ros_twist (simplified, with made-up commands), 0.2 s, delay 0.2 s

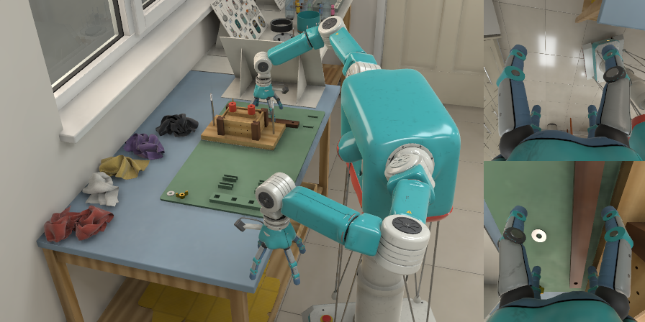R 341 -632 42, 0 0 -100, 92 39 0, 126, tips 0 -73 123, 72 0 123, 0 72 123, -72 0 123. L 384 397 217, 0 0 -100, 51 -86 0, 126, tips 0 73 123, 73 0 123, 0 -73 123, -73 0 123. Base. Camera 460 1419 1224, -1 -82 -57, -100 5 -6

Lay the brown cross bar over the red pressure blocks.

right_twist: {linear: {x: -0.005, y: -0.001, z: -0.018}, angular: {x: 0.00, y: 0.00, z: 0.00}}
right_gripper: {position: 0.126}
right_thumb: {thumb_x: 0.000, thumb_y: 0.000, thumb_z: 0.000}
right_index: {index_x: 0.000, index_y: 0.000, index_z: 0.000}
right_middle: {middle_x: 0.000, middle_y: 0.000, middle_z: 0.000}
right_ring: {ring_x: 0.000, ring_y: 0.000, ring_z: 0.000}
left_twist: {linear: {x: 0.000, y: 0.000, z: 0.000}, angular: {x: 0.00, y: 0.00, z: 0.00}}
left_gripper: {position: 0.126}
left_thumb: {thumb_x: 0.000, thumb_y: 0.000, thumb_z: 0.000}
left_index: {index_x: 0.000, index_y: 0.000, index_z: 0.000}
left_middle: {middle_x: 0.000, middle_y: 0.000, middle_z: 0.000}
left_ring: {ring_x: 0.000, ring_y: 0.000, ring_z: 0.000}
cmd_vel: {linear: {x: 0.000, y: 0.000}, angular: {z: 0.00}}
